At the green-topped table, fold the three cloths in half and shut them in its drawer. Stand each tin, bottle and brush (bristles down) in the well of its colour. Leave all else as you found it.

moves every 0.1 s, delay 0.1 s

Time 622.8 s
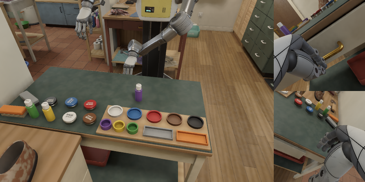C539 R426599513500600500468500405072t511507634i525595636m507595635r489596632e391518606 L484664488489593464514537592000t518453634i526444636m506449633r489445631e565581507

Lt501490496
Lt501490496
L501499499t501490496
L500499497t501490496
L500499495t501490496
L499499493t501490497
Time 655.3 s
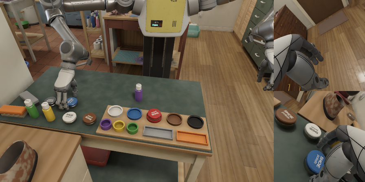C539 R424636402500600498472498404072t511507634i526595636m507595635r489543571e390556502 L638612405500600500494500600042t514479634i525420635m507420635r488419631e687525496

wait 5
Rt501504500i500498500m500496500
Rt501505500i500497500m500495500
Ri500496500
Rt500501500i500501500m500499500
Rt500505500i500499500m500497500
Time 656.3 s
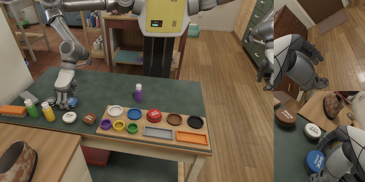C539 R424636402499600498472498404064t512511634i526592636m507590635r489543571e390556502 L638612405500600500494500600042t514479635i525420635m507420635r488419631e687525496

Rt500501500m500499500
Rt501503500i500496500m500497500
Rt501503500i500496500m500496500
R501499501i500496500
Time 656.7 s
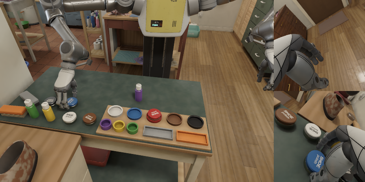C539 R424636402499600498472498404060t513514634i526590636m507588636r489543571e390556502 L638612405500600500494500600042t514479634i525420635m507420635r488419631e687525495

Rt500499500i500495500
Rt500504500i500498500m500498500
Rt501510499i499496499m500495499r500500497
Rt501516498i499494499m500492498
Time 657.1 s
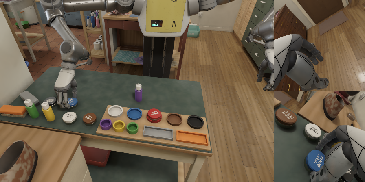C539 R424636402499600498472498404053t513516634i526586636m507585636r489543571e390556502 L638612405500600500494500600042t514479635i525420635m507420635r488419631e687525495

Rt501520497i499491499m499489497r500500497
Rt501519497r500500497
Rt501520497i499490499m500488498r500500497
Rt501520497r500500497
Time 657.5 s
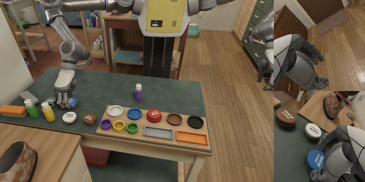C539 R424636402499600498472498404049t513519634i525584635m506584635r489543567e390556502 L638612405500600500494500600042t514479635i525420635m507420635r488419631e687525496

Rt501520496m500488497r500501497
Rt501519496i499491499r500501497
R500499501t501518497i499492499m500489497r500501497
Rt500517497m500490498r500501498
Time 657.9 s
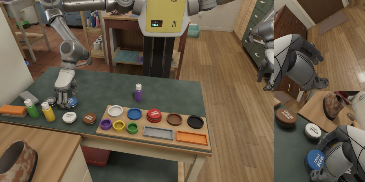C539 R424636402499600498472498404049t513519634i525584635m507583635r489544563e390556502 L638612405500600500494500600042t514479635i525420635m507420635r488419631e687525496

R500496501t500517497r500501498
R500493501t500517497i500493499r500502499
R501488501t500517497
R503483500t500516497
